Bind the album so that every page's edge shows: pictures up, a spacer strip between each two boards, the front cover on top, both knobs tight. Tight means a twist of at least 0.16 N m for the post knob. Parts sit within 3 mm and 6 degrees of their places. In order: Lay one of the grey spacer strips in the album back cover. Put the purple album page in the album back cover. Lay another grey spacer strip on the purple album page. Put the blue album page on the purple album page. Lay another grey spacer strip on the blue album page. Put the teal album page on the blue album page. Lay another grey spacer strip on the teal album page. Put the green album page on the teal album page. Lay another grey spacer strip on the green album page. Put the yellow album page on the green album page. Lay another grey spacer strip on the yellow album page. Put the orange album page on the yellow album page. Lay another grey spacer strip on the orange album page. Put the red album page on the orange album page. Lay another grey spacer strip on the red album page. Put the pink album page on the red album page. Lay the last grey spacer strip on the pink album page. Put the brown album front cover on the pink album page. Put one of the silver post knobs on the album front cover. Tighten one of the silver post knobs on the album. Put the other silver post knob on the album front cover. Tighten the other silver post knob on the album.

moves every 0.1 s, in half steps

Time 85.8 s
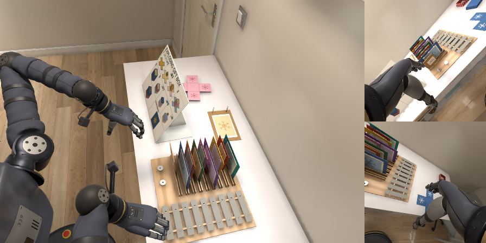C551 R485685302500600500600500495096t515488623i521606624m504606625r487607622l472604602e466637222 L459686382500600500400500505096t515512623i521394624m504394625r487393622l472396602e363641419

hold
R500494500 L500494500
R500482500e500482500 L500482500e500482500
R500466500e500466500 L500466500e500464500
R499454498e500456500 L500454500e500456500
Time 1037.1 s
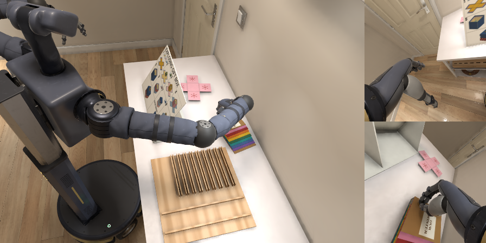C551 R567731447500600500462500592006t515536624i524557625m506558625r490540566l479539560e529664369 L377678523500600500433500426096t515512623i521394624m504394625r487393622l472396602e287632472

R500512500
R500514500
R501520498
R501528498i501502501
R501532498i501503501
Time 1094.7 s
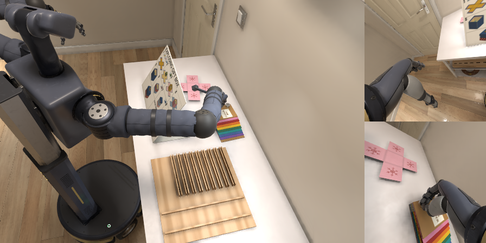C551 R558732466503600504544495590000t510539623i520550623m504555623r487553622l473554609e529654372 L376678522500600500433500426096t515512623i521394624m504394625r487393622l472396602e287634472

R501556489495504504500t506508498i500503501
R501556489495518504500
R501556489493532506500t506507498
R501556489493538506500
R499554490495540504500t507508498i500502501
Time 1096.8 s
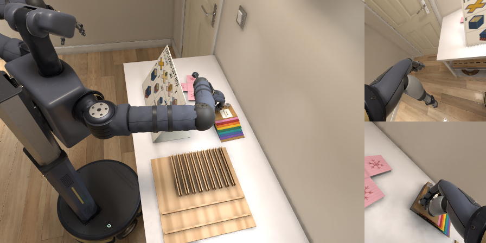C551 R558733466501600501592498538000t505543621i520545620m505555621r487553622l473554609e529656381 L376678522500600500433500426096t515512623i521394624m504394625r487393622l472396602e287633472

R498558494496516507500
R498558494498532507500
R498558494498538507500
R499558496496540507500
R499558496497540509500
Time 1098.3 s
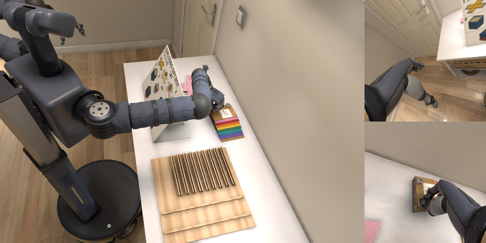C551 R559733466499600501597502475000t503546620i520543619m505555620r487553622l473554609e527659396 L376678522500600500433501426096t515512623i521394624m504394625r487393622l472396602e287633472

Rt513511497i500505503m500496503
Rt513511496
Rt513512496i500504502
R490562501
R492556500
R494548500
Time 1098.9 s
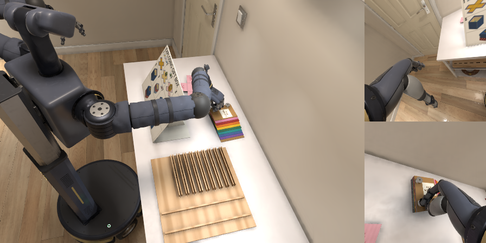C551 R559733466498600501596502472000t503546620i520543619m505556620r487553622l473554609e527659397 L376678522500600500433500426096t515512623i521394624m504394625r487393622l472396602e287633472

R494540500
R496532499
R496524499
R496518501
R498512499t512512496i501503502
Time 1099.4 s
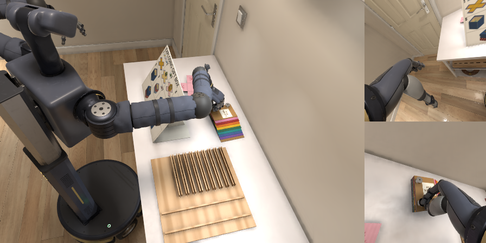C551 R559733466497600501596503472000t505545621i520546620m505555621r487553622l473554609e527659396 L377678523500600500433500426096t515512623i521394624m504394625r487393622l472396602e287633472

R498504501t511511497i501503502 L505502503
R500498500t511510497m499497502
R502494499t509508498i500503501m499498501e500490500
R502488499t507506498i500503501r500504500l500505500
R500482500t504492503i500507503m500501501
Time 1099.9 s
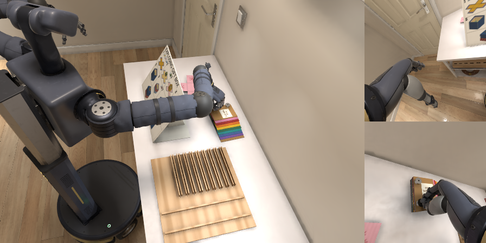C551 R559730466496600501596504472000t511546621i521551623m504555625r487555621l473556609e527657395 L377678523500600500433500426096t515512623i521394624m504394625r487393622l472396602e287632472

R498474499t504491503
R499468498 L499500498
R500478500
hold
hold
R501502502 L498502501
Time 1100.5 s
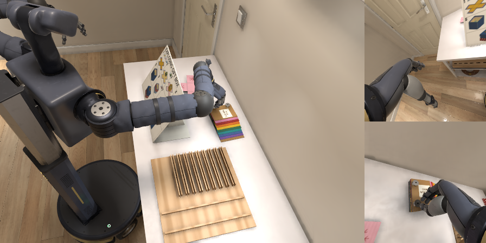C551 R559725466496600501596504472004t515537624i521556625m504556626r487557622l473559609e527654394 L377678523500600500433500426096t515512623i521394624m504394625r487393622l472396602e287632472

hold
hold
R498494501t500496500i500504500m500504500r500505500l500504500 L500500500
R500486500499496498500t500487500i500513500m500513500r501509500l500510500
R499472498499492498500t500480500i500520500m500518500r500519500l500516500
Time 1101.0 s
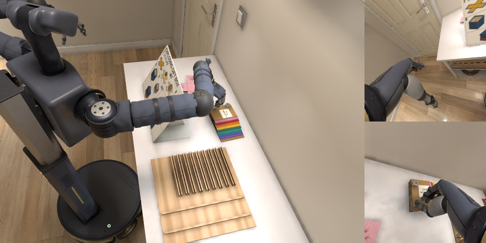C551 R559724466496600501596504473013t515533624i521561625m504561625r487561622l473563609e527654394 L377678523500600500433500426096t515512623i521394624m504394625r487393622l472396602e287632472

R501460496499488498500t500475500i500525500m500520500r500522500l500523500
R501450489501484496500t500473500i500526500m500521500r500526500l498526498
R504448478498480494500t501476501i500526500m500524501r500523501l499524495e503470455
R508452458499480496500t500475497i500524496m500526499r500529497l501520492
R511462438499482498500t500477493i500524490m500528493r500526493l501523485
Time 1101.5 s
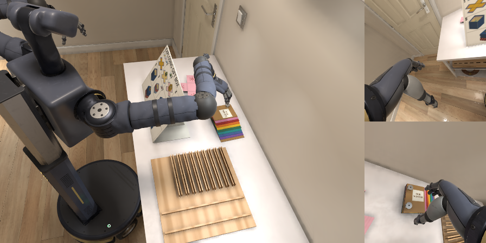C551 R560712461500600500599500488092t515494625i521603625m504597626r487600622l472599605e528648384 L377678523500600500433500426096t515512623i521394624m504394625r487393622l472396602e287633472

R513472423500484500500t502476488i500522486m500528485r500528485l499521484
R514480414500484500500t504477485i500520486m500524484l497519483
R514482412500486500500t500485489i500513490
R512480415501486502500t499493493i500506494r500506495l498506493e484502403
R515482416501486502500t498498497
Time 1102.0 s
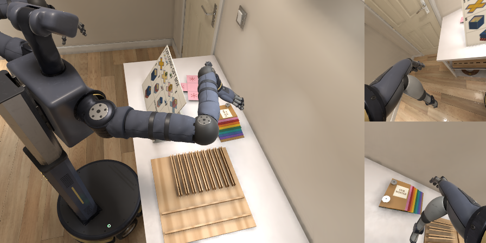C551 R563705439500600500600500502096t516464609i521629608m504630609r487628607l470624585e527648358 L377678523500600500433500426096t515512623i521394624m504394625r487393622l472396602e287633472

R517482416500486500500
R519482415498486501500t498500498
R519482415500486500500t499500499
R515484418500486500500
R511484426500488500500
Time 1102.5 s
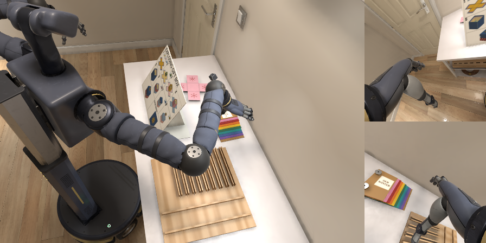C551 R568700417500600500599500516096t515464606i521629607m504630608r487630605l469625583e518653335 L377678523500600500433500426096t515512623i521394624m504394625r487393622l472396602e287633472

R510486441500492500500
R510492455500492500500
R508496471
R505498482498498501500
R502500491
